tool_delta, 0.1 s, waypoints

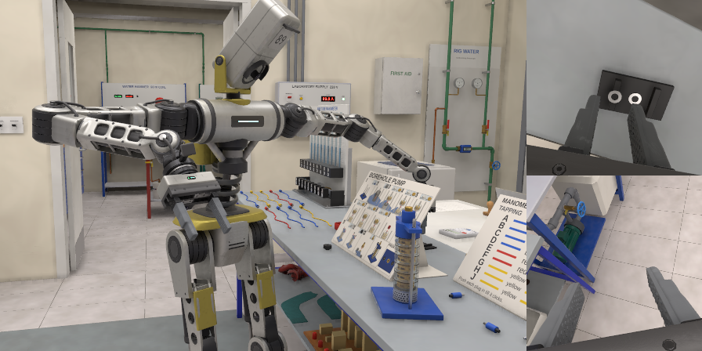R -102 219 863, 47 69 -55, -77 0 -64, 65. L 569 420 1666, 0 100 0, 41 0 -91, 30. Base. Camera 476, 0 13 99, 100 -1 0

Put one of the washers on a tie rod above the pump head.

R500500500 L500501511500499500500 B500500500
